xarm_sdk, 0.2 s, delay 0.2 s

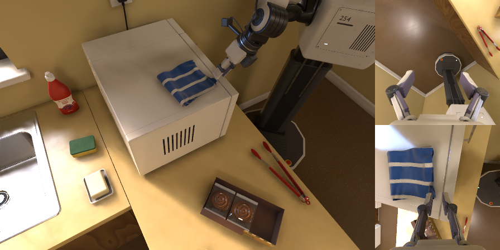R 473 -442 324, -2 -41 -91, -80 56 -23, 22. L 564 248 400, 0 0 -100, 0 -100 0, 96. Camera 1034 -418 844, -54 -12 -84, -27 96 4
right.set_servo_cartesian([472.7, -442.0, 323.7, -165.7, -19.4, -129.7])
right.set_gripper_position(198)
left.set_servo_cartesian([563.9, 247.9, 400.1, -180.0, 0.1, 0.0])
left.set_gripper_position(850)

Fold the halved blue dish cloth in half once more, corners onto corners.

right.set_servo_cartesian([467.8, -442.4, 336.5, -171.3, -21.8, -128.2])
left.set_servo_cartesian([563.6, 247.4, 400.4, -180.0, 0.1, 0.0])
